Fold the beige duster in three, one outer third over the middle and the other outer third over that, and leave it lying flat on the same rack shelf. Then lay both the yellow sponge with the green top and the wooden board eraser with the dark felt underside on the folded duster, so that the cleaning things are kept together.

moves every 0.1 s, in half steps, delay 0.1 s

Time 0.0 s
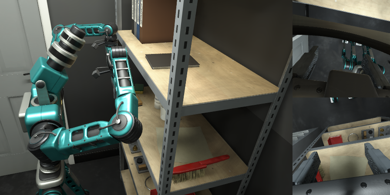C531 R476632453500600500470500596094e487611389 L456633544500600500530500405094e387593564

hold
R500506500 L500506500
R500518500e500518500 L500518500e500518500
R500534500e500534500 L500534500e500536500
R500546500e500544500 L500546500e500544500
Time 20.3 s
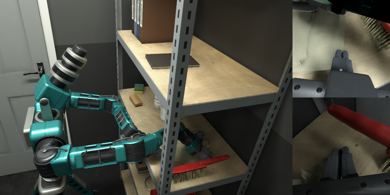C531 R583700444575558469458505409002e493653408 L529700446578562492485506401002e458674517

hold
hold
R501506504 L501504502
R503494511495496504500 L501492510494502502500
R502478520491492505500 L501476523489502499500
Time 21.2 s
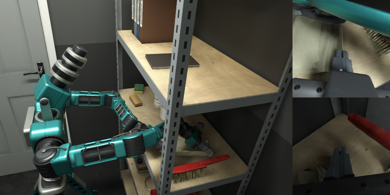C531 R584691452581554478475498403002e492647410 L530691454579559487484500401002e456671527

R500476535488468493500 L502474535494494502500
R501480533488470493500 L503480537492492502500
R502490535484472494500 L503488537493492504500
R501496537482472495500 L502494535493494504500
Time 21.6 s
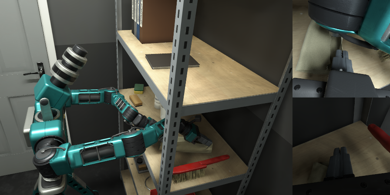C531 R584687460587548492497488401002e492645408 L530686462579560488489494401002e454669533

R501500537482472497500 L502502535491494505500e488514522
R500502535482472497500 L501508539489492505500
R501510537480472497500 L502512541491490505500
R499518540479472500500 L503518539493490504500
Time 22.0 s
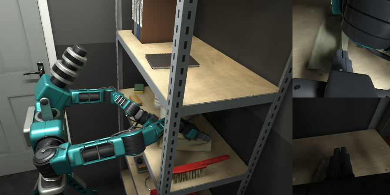C531 R584688469589546504518473405001e492645410 L531687471577562488495487401002e452672538

R499528538482474501500 L501530539493488504500
R501534537483476505500 L501538539495488504500
R503532530487482506500 L501538531497490503500
R500528521495488506500 L501532523499492502500
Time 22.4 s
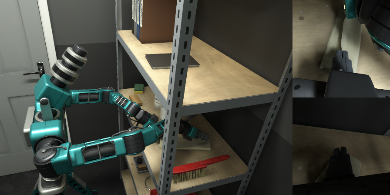C531 R584695477586550513535462414001e491649414 L531695479576564492504483402002e448676542

R498516509499494504500 L501518510
R501506502 L501506502
hold
hold
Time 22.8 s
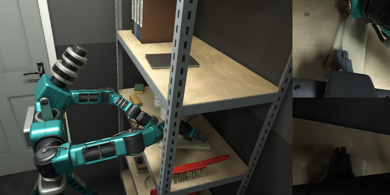C531 R584697478584552515538463415001e491651415 L531697480576565493506483402002e448677543

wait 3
R499500502 L500500508
R499500504500500500515 L500500515500500500515
R500498508 L500498515
R501498510500500500512 L502496512498500501515
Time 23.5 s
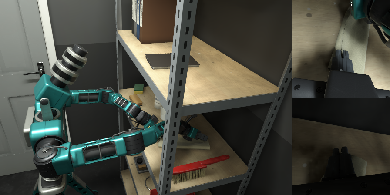C531 R584697479584552515538463415015e491651416 L531697482576565493506483402012e447677544

R501490516 L501490518
R501482523 L501484525
R499474519 L499474519
R501470510 L500470508
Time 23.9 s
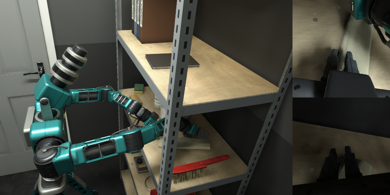C531 R584693483584552515538463415018e490651420 L531693487576565493506482402018e446675547

R501464504 L501464504
R501462502500500500505 L501462502502500499505
R500476500 L500476500
hold
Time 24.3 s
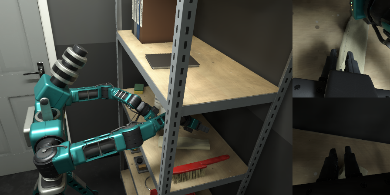C531 R584686483584552515538463415022e490648420 L531686487576564493505483402023e446671547

L500502500498500501497
R500500500500500500497
L500500500
hold
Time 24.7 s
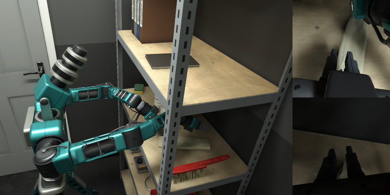C531 R584686483584552515538463415020e490648420 L531686487576564493506482402020e446671547

hold
hold
R484496482501500504500 L471494509498510507504
R464492463502502508500 L443488517494520514510e467502543
R450486450503504510500e505450425 L427478520489520520500
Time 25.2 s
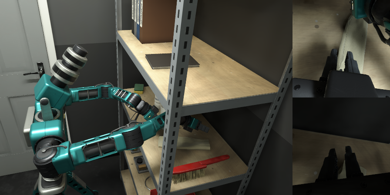C531 R582686480583553515538464415020e491644413 L527686489573567488501481402022e443671552

R442488446505504511500e499448421 L420476518489520526509
R439488443505504511500e494454418 L420470511493514531500
R437488442505504511500e491464419 L421468503494508535506
R435490442507504510500e487470422 L426468497496502535500
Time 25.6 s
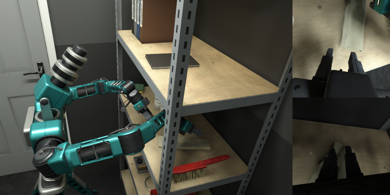C531 R569683469580559515538470413020e490634395 L510680492556579475494473404040e438667558

R433492445507504508500 L433470493498494536504
R433492445504504507500 L444472486502488535500
R435490444506504507500 L454478485503482532505
R434492447506504507500 L462486484506478527500e518458478
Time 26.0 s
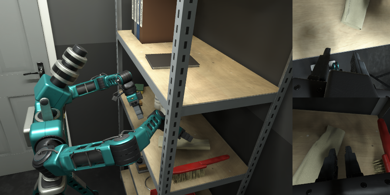C531 R554680456577562516537477410020e485630379 L496673490535591477507473404049e442659555

R432494447506504505500e472488435 L471494486507474525504e515448479
R432494447506504505500 L480500489508472521500e512448478
R432494447506506505500 L489506493509470516504e509456481
R432496447507506504500 L497512497510468514500e505456482
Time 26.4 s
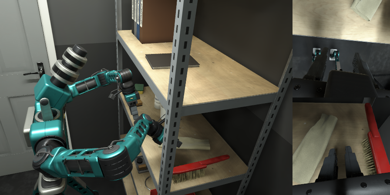C531 R539679445575564517535482408020e479628364 L490673487522597489531482407058e444648551

R433496449507504504500 L503516503511468509504e505462482
R433496449507504502500 L507522510512468505500e504478486
R433496451507506502500 L512528519511468503504e503482489
R441498457505506503500 L517530528513468500500
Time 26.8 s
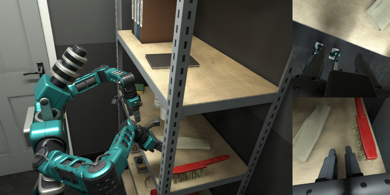C531 R524678433575564518532489406020e471631350 L491677488517598502554492416066e445642548

R452498466504504501500 L519530536514466498505
R473500481 L522532546513466496500
L520534554515468494504
L518532566515470494500e486488515
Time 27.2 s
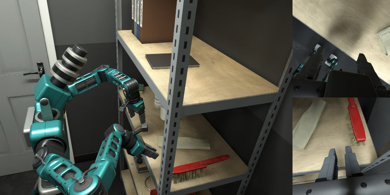C531 R515677427575563518530491405020e467634345 L496684497517597517574499433075e445643548

L517528576515470494504e480482518
R498500501 L511522586517470493500
L508520596517470493505
L501516602517470493500
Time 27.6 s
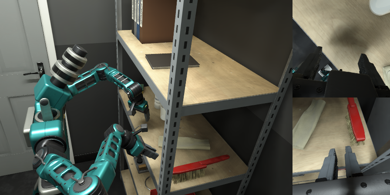C531 R515677427575564518530491405020e467634345 L499690515516593532588502452083e440641553

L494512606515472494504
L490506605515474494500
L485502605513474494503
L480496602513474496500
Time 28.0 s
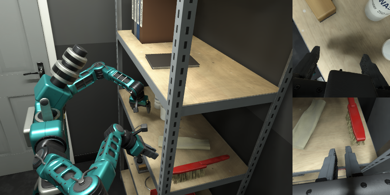C531 R515677428575564518530491405020e467634345 L498692539512588546596501473091e433643561

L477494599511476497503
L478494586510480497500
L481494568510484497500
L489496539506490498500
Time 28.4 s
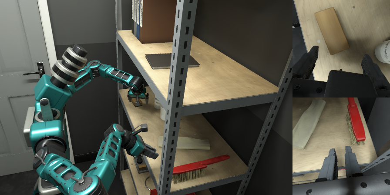C531 R515677428575564518530491405020e467634345 L493691559506584554599500490094e426644567

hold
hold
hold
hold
